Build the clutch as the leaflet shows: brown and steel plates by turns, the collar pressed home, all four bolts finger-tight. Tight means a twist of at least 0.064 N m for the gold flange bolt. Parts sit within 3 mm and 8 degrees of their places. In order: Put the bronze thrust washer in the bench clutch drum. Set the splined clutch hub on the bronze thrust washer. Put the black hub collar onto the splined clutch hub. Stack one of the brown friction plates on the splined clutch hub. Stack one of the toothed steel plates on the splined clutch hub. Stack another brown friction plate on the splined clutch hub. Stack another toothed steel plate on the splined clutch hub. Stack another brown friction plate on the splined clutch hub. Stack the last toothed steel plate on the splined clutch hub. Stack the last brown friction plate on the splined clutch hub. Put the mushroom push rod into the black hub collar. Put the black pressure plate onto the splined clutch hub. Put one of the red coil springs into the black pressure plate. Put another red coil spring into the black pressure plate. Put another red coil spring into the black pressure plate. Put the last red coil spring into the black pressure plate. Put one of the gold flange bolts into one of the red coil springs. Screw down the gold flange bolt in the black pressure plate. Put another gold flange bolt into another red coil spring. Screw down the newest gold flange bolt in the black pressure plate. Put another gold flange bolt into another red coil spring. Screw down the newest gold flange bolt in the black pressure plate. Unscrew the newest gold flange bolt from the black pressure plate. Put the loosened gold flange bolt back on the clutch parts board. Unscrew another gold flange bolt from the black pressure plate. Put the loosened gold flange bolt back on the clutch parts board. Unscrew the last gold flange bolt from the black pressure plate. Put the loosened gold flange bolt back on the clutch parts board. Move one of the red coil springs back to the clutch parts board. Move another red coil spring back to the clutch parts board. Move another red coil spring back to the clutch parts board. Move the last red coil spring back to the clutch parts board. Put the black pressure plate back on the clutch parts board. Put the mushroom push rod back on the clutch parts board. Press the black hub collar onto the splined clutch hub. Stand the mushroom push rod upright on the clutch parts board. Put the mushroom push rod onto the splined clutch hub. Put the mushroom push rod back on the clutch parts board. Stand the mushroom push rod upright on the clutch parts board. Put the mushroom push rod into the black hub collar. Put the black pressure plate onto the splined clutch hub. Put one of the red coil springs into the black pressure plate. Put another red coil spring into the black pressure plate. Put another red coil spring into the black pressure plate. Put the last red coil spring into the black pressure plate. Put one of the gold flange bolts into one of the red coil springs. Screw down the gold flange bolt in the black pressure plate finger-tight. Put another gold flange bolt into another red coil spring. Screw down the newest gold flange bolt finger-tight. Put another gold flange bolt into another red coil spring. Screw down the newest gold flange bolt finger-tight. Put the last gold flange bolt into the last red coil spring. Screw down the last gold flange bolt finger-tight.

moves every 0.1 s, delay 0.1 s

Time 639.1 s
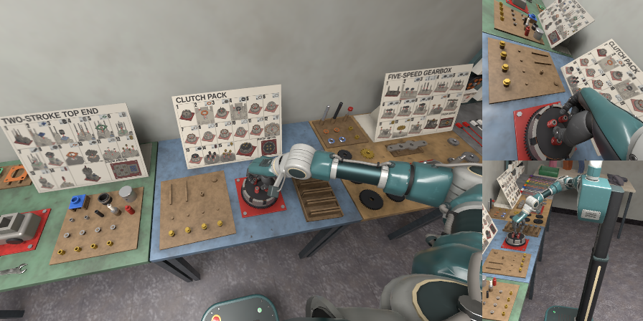C553 R517655339500600500419500558014t515526625i515567626m507543574r490540566l479539560e605581288 E489553

R498512499
R499511499
R500509498
R499505499
